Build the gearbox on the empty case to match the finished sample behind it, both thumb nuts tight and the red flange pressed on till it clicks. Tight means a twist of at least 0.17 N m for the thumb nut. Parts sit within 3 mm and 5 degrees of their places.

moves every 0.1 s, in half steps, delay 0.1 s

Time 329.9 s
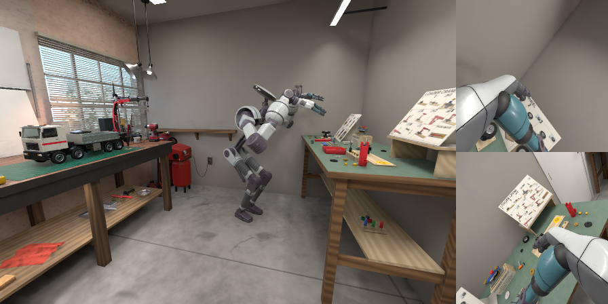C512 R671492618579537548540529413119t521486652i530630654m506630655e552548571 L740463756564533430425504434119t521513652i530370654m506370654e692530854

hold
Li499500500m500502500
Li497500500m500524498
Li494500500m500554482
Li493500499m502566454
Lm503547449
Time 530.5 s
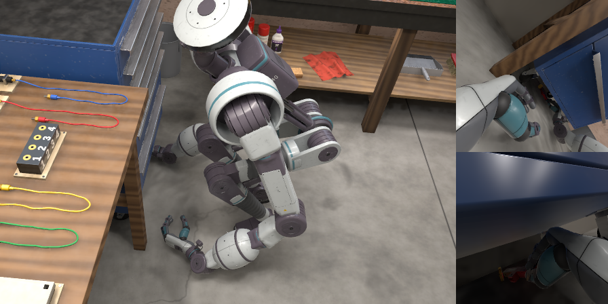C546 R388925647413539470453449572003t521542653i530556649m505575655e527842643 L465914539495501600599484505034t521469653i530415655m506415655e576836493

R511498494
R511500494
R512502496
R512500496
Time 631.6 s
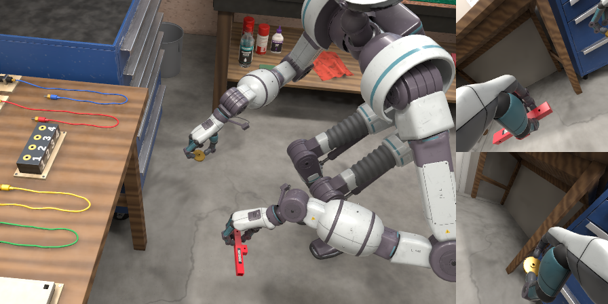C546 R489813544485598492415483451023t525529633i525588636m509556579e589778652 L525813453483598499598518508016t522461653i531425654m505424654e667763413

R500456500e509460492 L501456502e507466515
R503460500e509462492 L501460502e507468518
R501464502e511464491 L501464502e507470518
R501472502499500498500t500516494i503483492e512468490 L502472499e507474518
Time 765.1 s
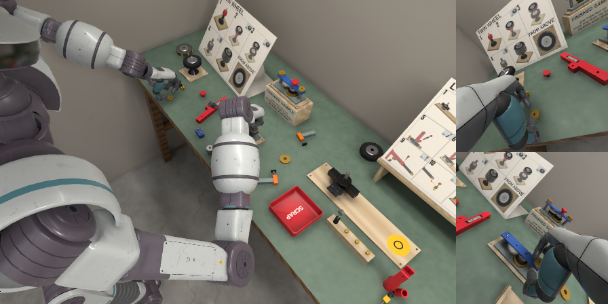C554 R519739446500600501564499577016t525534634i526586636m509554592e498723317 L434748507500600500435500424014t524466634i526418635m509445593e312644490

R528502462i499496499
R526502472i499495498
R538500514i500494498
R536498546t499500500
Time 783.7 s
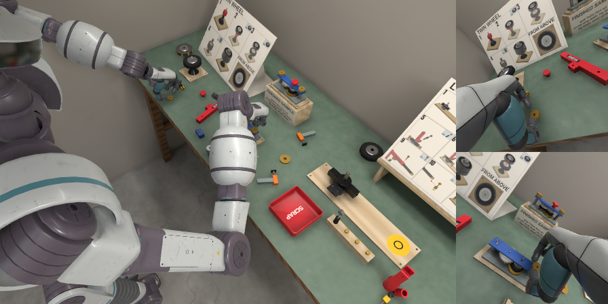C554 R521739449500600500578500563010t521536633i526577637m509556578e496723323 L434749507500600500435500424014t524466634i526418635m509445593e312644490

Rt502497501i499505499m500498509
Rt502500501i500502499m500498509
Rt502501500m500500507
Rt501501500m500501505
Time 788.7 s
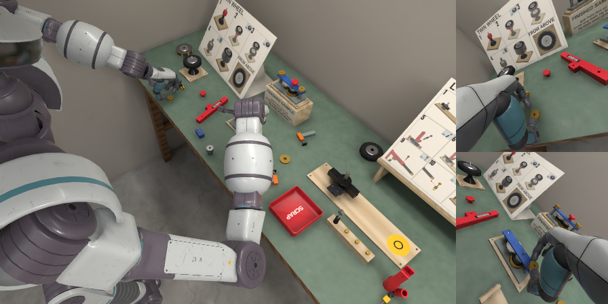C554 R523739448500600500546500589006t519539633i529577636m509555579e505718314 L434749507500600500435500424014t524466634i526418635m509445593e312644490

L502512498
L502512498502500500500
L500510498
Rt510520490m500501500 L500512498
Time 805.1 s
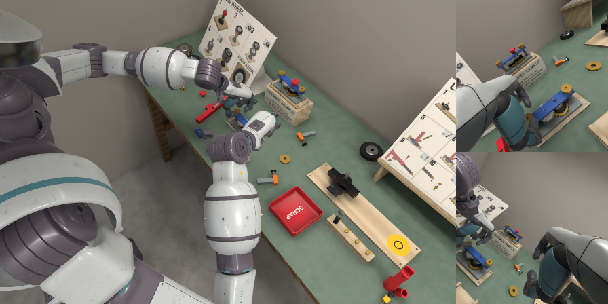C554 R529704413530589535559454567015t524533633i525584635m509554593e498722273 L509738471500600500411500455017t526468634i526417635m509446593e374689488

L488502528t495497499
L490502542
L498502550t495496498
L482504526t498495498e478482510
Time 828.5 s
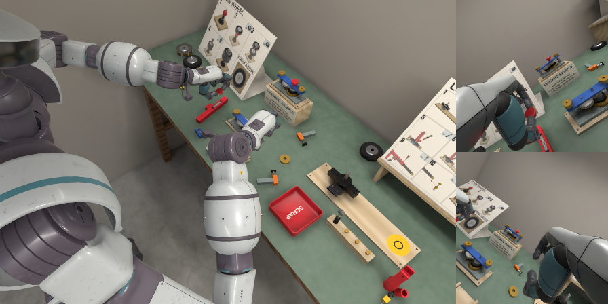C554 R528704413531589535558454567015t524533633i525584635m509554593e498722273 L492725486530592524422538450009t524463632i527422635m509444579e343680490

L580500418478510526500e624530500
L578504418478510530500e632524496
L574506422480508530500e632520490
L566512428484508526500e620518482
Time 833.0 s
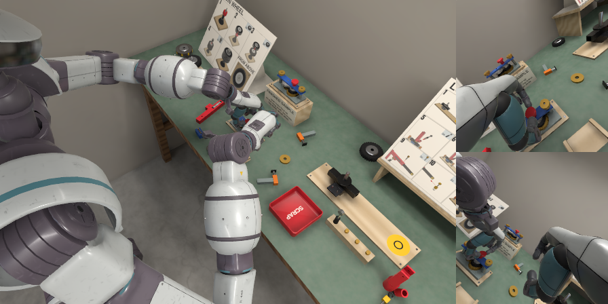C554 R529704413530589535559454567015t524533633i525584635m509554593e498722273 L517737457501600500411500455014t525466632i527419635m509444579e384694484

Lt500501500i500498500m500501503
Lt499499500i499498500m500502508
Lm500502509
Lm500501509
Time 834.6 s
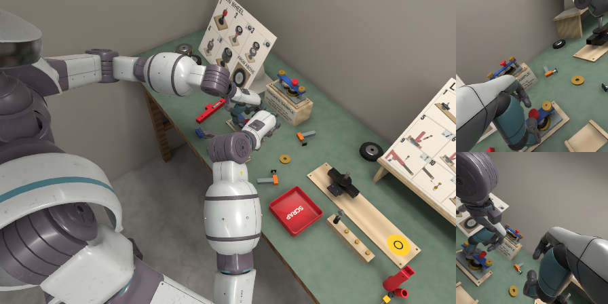C554 R529704413530589535559454567015t524533633i525584635m509554593e498722273 L517733457501600500411501455014t524466633i526418635m509446593e384693485

Lt500499500i500501500m500500499
Lt501494497i501506497m500500497
Lt500504500i500502500m499500500
Lt500500501i500503501m500500501
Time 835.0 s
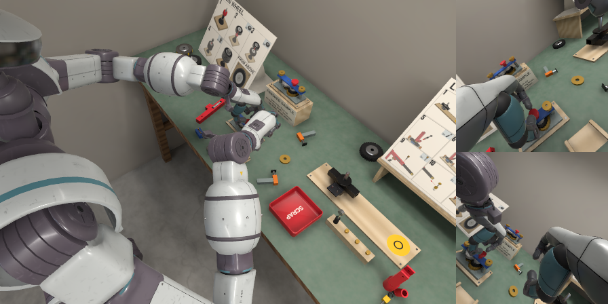C554 R529704413530589535559454567015t524533633i525584635m509554593e498722273 L517734457501600500411500455003t525459632i527425634m509446591e384693485

Lt500499502i500501502m500500502
Lt500496501
Lt500497499i501503499
Lt501491495i502510495m500500497
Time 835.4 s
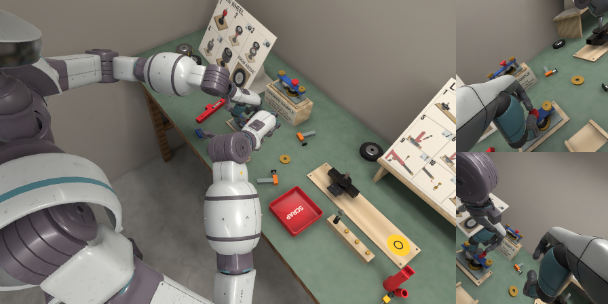C554 R529704413530589535559454567015t524533633i525584635m509554593e498722273 L517734457501600500411500455001t525458633i527427635m509446593e384693485

Lt500499500i499500500m499500500
Li499497502m500500501
hold
L500502500
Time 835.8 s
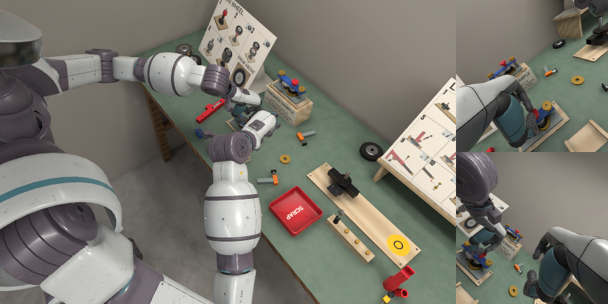C554 R529704413530589535559454567015t524533633i525584635m509554593e498722273 L517734457501600500411500455000t525456633i527429635m508446593e384693485

L500506500i500499500
L500508500
L500510500
L500512500
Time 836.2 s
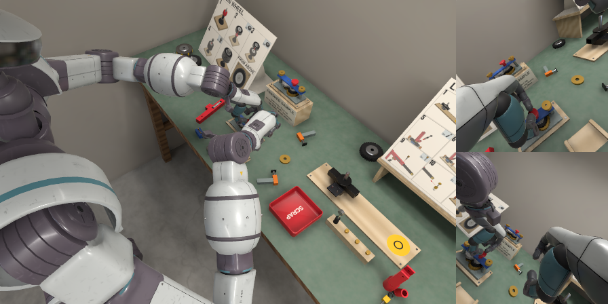C554 R529704413530589535559454567015t524533633i525584635m509554593e498722273 L517734457501600500411501455000t525457633i527428635m509446593e384693485

L500516498
L500518498
L500522500500500502500t499500501
L500526500t500500501
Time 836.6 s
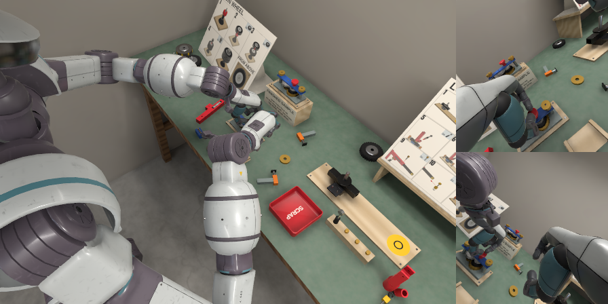C554 R528704413530589535559454567015t524533633i525584635m509554593e498722273 L517735457501600500411501455000t524456632i527428634m509446593e384694484

L498528500t500497499i500502500m500500498
L498530500t501494498i501505499m500501496
Lt501490497i501509498
Lt502488496i502510497m500500496
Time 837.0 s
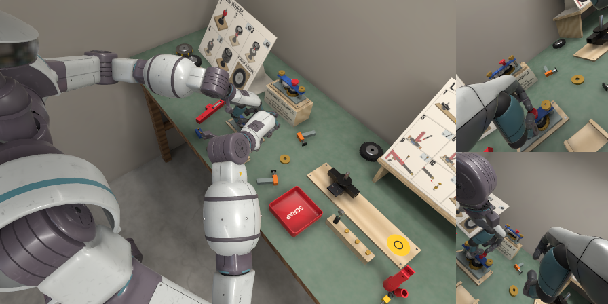C554 R528704412530589535559454567015t524533633i525584635m509554593e498722273 L517735457502600500411501455000t524455631i528429632m509446590e384694484

Lm500500496
L496524496t501497500i501504501m500500496
Lt500499501i500502502m500500496
Lt500502502i499500503m500500496
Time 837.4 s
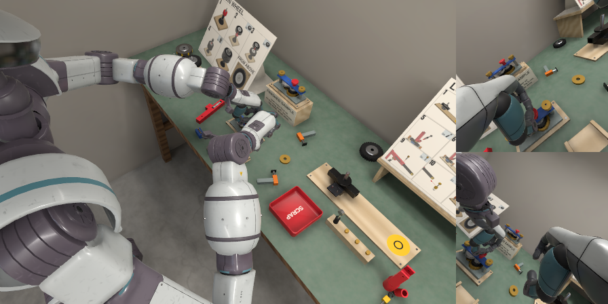C554 R528704413530589535559454567015t524533633i525584635m509554593e498722273 L517736457502600499411501455000t525449629i529433630m509446585e384694484

L496518496t500504503i499498504m500500496
L496508496t500505503m500499497
L496498498i499497504m500499499
L498490498t499504502i499497503m500499502
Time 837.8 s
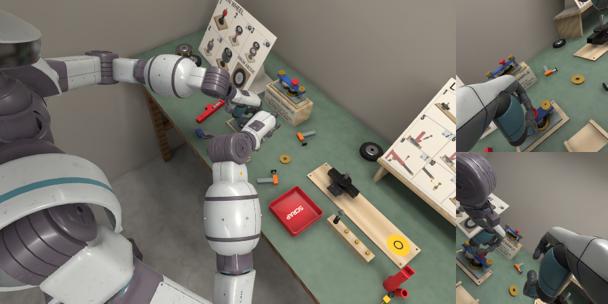C554 R528704413530589535559454567015t524533633i525584635m509554593e498722273 L517735457501600499411501455000t525451631i528431632m509446581e384694484

L498472500504500498500t499505503i499495503m500500503
L498448502506498490500t498514508i497486507m500500506e494482510
L490426504510494484500t498523510i496477509m500501509e482478514
L480416510514490478500t498521508i496477508m500500508e472480516
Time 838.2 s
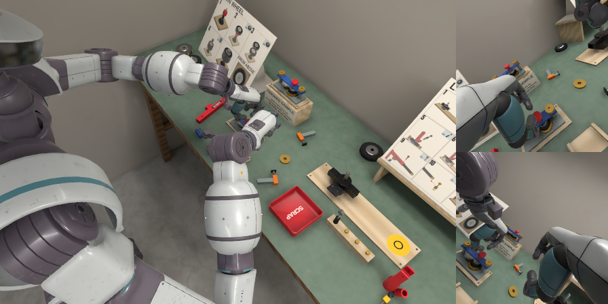C554 R529704413530589535558454567015t524533633i525584635m509554593e499722274 L516726458507600503412508453015t523466639i525416641m509446588e382691486

L466416522514488478500t499516504m500500505e458480518
L452426540512488484500e444472522
L438444556512488484500e420468520
L424468564514486482500e394468516
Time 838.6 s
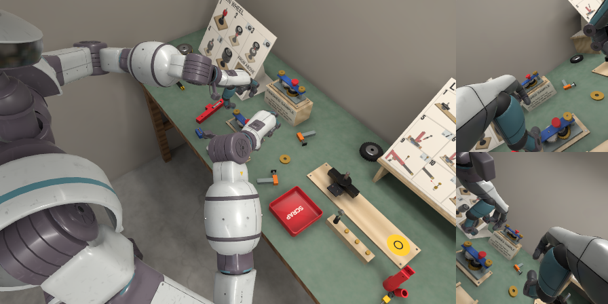C554 R529704413530589535558454567015t524533633i525584635m509554593e499722274 L509710463519597513417523448038t522482643i523402645m509446593e375688489

L418492566514488480500e380470510
L420500564514488480500e382468506
L432506556512490482500e398468502
L446506546510492484500
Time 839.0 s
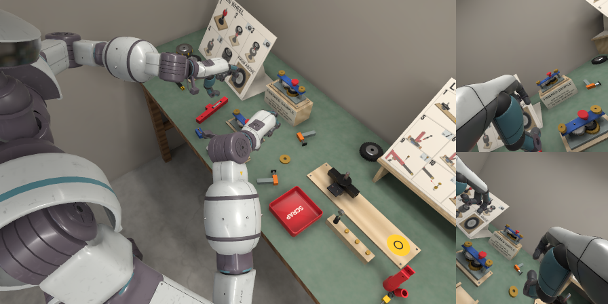C554 R528704413530589535558454567015t524533633i525584635m509554593e498722273 L494708477531592524427539445038t522482643i522402645m509446593e353681492

L466504530508494490500
hold
L498504502
hold
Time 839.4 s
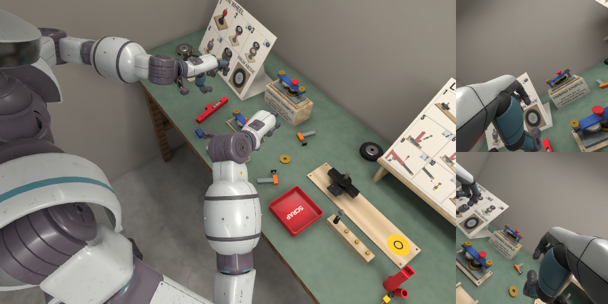C554 R528704413530589535558454567015t524533633i525584635m509554593e498722273 L488708482536589529431546444038t522482643i522402645m509446593e341677491

hold
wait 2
L498502500
L498504502
hold
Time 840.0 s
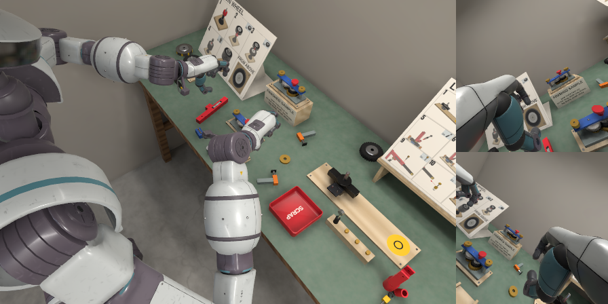C554 R529704413530589535559454567015t524533633i525584635m509554593e498722273 L488708482535589529431546444038t522482643i522402645m509446593e341677491

hold
L500500500
hold
hold
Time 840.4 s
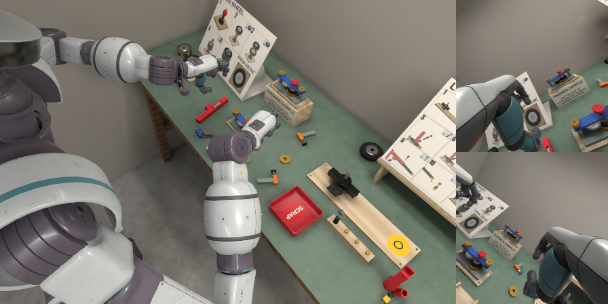C554 R529704413530589535559454567015t524533633i525584635m509554593e498722273 L488708483535589529431546444038t522482643i522402645m509446593e341677491

hold
hold
hold
hold
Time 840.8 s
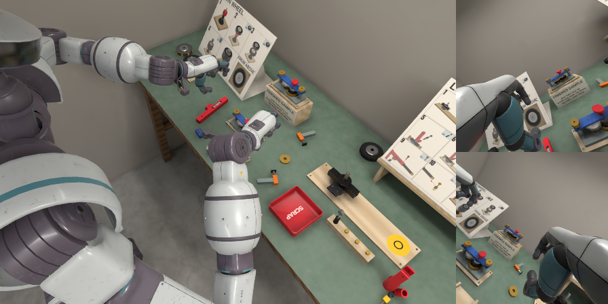C554 R529704413530589535559454567015t524533633i525584635m509554593e498722273 L488708483535589529431546444038t522482643i522402645m509446593e341677491

done
